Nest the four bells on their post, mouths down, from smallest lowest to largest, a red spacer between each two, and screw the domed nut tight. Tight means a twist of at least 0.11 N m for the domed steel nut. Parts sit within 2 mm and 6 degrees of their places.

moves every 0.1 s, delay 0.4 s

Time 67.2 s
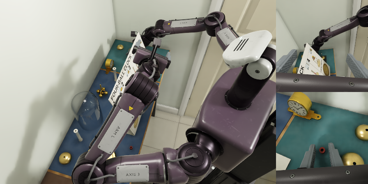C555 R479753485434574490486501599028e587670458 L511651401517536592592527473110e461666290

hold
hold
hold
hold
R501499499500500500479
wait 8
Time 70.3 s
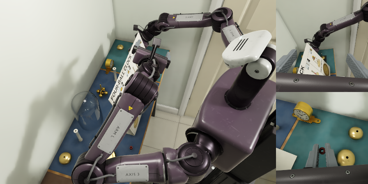C555 R486736486433574495493500600013e600662460 L511651402517536592592527473110e461666290

R540479490500512499500
R539491488500510500500
R535504488500508500500
R523516490
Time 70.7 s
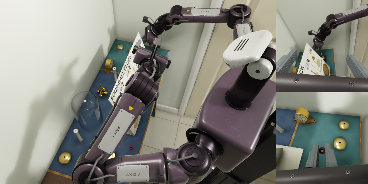C555 R499723485433574507511500599013e620659458 L511651401517536592592527473110e461666290

R511523492
R501520496
R496514498
R497507499
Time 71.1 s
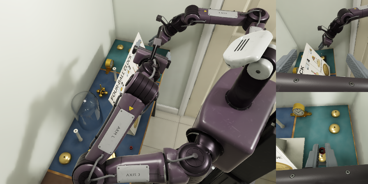C555 R516722480435574517525500597013e634663453 L511651401517536592592527473110e461666290

hold
hold
hold
hold
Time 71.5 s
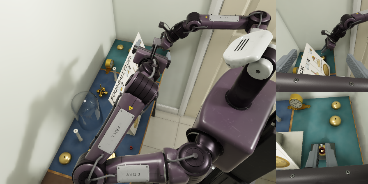C555 R515729479435574516524500597013e634664454 L511651402517536592592527473110e461666290

hold
R499498499
hold
hold
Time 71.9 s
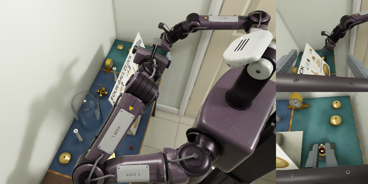C555 R516729480435574516524500597013e634664454 L511651402517536592592527473110e461666290

hold
R494499499
R489499500e486494505
R491501500
R495504500
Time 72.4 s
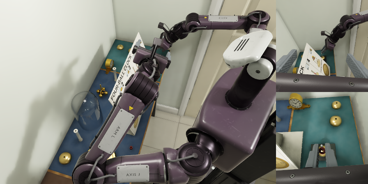C555 R515729480435574516524500597013e633664454 L511651402517536592592527473110e461666290

R498507499
R500506499
hold
R500501499
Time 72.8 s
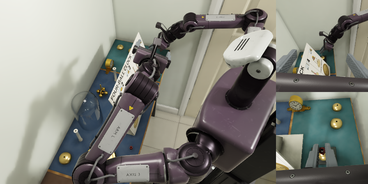C555 R511730480435574516524500597013e629663455 L511651402517536592592527473110e461666290

hold
hold
hold
hold
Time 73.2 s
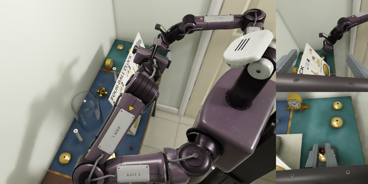C555 R511732480435574516524500597013e629663455 L511651402517536592592527473110e461666290

R500507499
R500515499
R500520499
R500520499
R501516499
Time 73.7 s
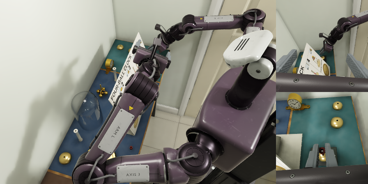C555 R511733480435574516524500597013e629663456 L511651401517536592592527473110e461666290

R501512499
R501506499
hold
R500499499
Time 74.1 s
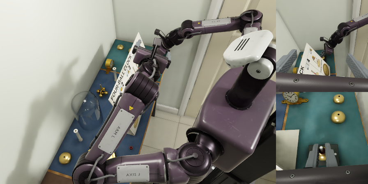C555 R511742480435574516524500597013e627665456 L511651402517536592592527473110e461666290

hold
R500499499500500500540
R500498499500500500540
R500497499500500500540
R500497499500500500540
R501495499500501500540
R502488498500500500533
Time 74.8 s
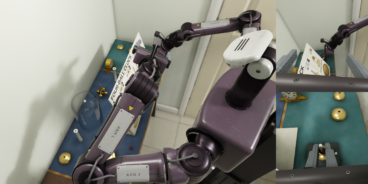C555 R511744480435574516524500597013e627665456 L511651401517536592592527473110e461666290

R500479499
R490471504
R477468510500501500500e477488506
R466476518501502501500e465488508
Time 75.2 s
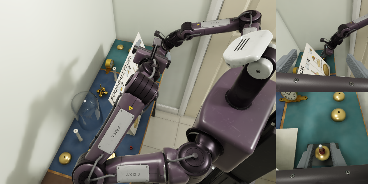C555 R511742480435574516525500597050e628665456 L511651402517536592592527473110e461666290

R460487524501503503500e461491507
R459496527501505504500
R460500529502507505500
R462507528502507505500
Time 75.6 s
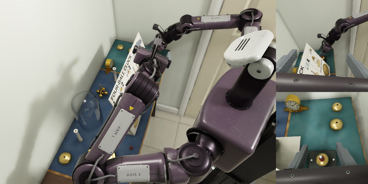C555 R505730484435574517525500597061e620661458 L511651401517536592592527473110e461666289

R464513527502506504500
R467518525502503503500
R472520522
R481518514501501501500
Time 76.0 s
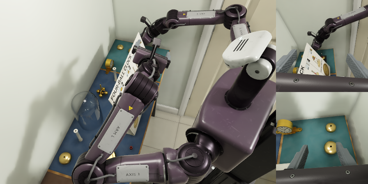C555 R484730499432569524534501594061e602661460 L511651402517536592592527473110e461666290

R489513506
R497507502
hold
hold
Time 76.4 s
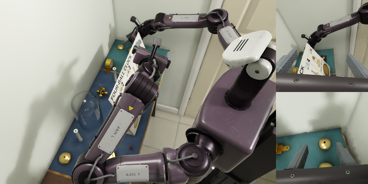C555 R472739509431567527537500593061e585667458 L511651402517536592592527473110e461666290

hold
hold
hold
R496508500
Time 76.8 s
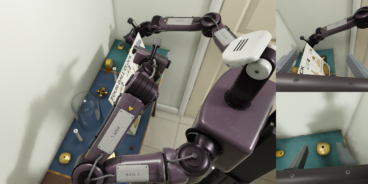C555 R471741509431567528537500593061e583669457 L511651401517536592592527473110e461666290

R491516502
R490521502
R491521503
R493519502
